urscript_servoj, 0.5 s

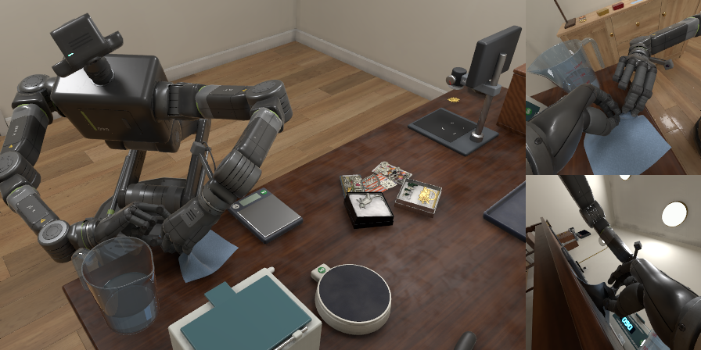R joints 107 -10 -78 42 -6 52 59, 615 297 45, 5 92 -40, -43 38 82, 28, tips 15 25 125, 24 69 125, 6 69 126, -10 40 66, -21 39 59. L joints -28 124 56 70 146 -72 -32, 634 329 41, -25 -26 -93, -73 68 1, 0, tips 16 -43 122, 23 -54 124, 6 -53 123, -10 -43 56, -22 -42 51. Torso joints 24. Camera 1295 601 750, -78 -11 -61, -12 99 -1
servoj([1.8663, -0.1820, -1.3560, 0.7348, -0.1059, 0.9093, 1.0221]) # right
rq_move(180) # right
set_thumb([0.015, 0.025, 0.125]) # right
set_index([0.024, 0.069, 0.125]) # right
set_middle([0.006, 0.069, 0.126]) # right
set_ring([-0.010, 0.040, 0.066]) # right
set_little([-0.021, 0.039, 0.059]) # right
servoj([-0.4849, 2.1621, 0.9807, 1.2218, 2.5396, -1.2604, -0.5638]) # left
rq_move(255) # left
set_thumb([0.016, -0.043, 0.122]) # left
set_index([0.023, -0.054, 0.124]) # left
set_middle([0.006, -0.053, 0.123]) # left
set_ring([-0.010, -0.043, 0.056]) # left
set_little([-0.022, -0.042, 0.051]) # left
set_torso([0.024])

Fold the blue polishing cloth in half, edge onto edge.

servoj([1.8660, -0.1815, -1.3564, 0.7358, -0.1063, 0.9082, 1.0224]) # right
rq_move(214) # right
set_thumb([0.015, 0.032, 0.124]) # right
set_index([0.024, 0.063, 0.126]) # right
set_middle([0.006, 0.062, 0.125]) # right
set_ring([-0.010, 0.040, 0.067]) # right
set_little([-0.021, 0.039, 0.060]) # right
set_thumb([0.017, -0.057, 0.116]) # left
set_index([0.022, -0.048, 0.122]) # left
set_middle([0.005, -0.049, 0.121]) # left
